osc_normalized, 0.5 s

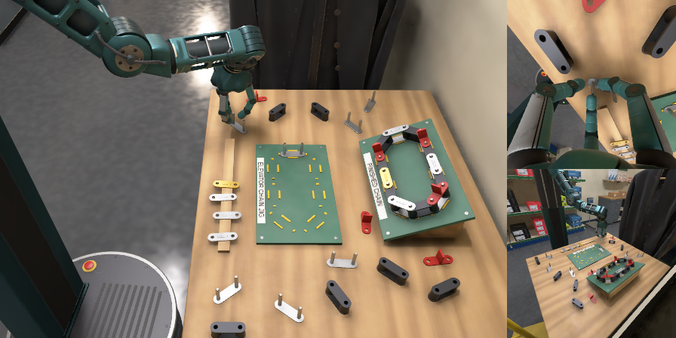R 432 287 33, 0 0 -100, 65 -76 0, 24, tips 0 -21 152, 18 10 152, -18 10 153. Base. Camera 561 -631 752, -6 71 -70, 100 8 1

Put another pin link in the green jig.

[-0.001, 0.001, -0.020, 0.000, 0.000, 0.000, 0.70, 0.000, 0.016, 0.003, -0.017, -0.009, -0.001, 0.015, -0.011, 0.000, 0.000, 0.000, 0.000]
